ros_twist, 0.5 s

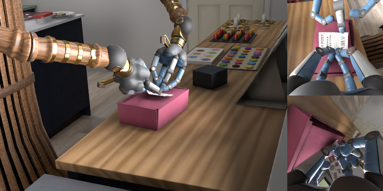R 610 -13 923, -2 80 -59, 30 57 76, 0, tips 0 -6 182, 34 0 132, -1 4 175, -34 0 133. L 650 70 901, -12 -70 -70, -78 -38 50, 8, tips 0 14 179, 14 0 179, 0 -14 179, -14 0 179. Base. Camera 1202 -1338 1411, -38 86 -34, 92 39 -5

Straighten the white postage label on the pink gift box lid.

right_twist: {linear: {x: -0.004, y: -0.001, z: -0.011}, angular: {x: 0.02, y: -0.12, z: 0.04}}
right_gripper: {position: 0.001}
right_thumb: {thumb_x: 0.000, thumb_y: 0.000, thumb_z: 0.000}
right_index: {index_x: 0.000, index_y: 0.000, index_z: 0.000}
right_middle: {middle_x: 0.000, middle_y: 0.000, middle_z: 0.000}
right_ring: {ring_x: 0.000, ring_y: 0.000, ring_z: 0.000}
left_twist: {linear: {x: 0.000, y: 0.000, z: 0.000}, angular: {x: 0.00, y: 0.00, z: 0.00}}
left_gripper: {position: 0.011}
left_thumb: {thumb_x: 0.000, thumb_y: 0.000, thumb_z: 0.000}
left_index: {index_x: 0.000, index_y: 0.000, index_z: 0.000}
left_middle: {middle_x: 0.000, middle_y: 0.000, middle_z: 0.000}
left_ring: {ring_x: 0.000, ring_y: 0.000, ring_z: 0.000}
cmd_vel: {linear: {x: 0.000, y: 0.000}, angular: {z: 0.000}}
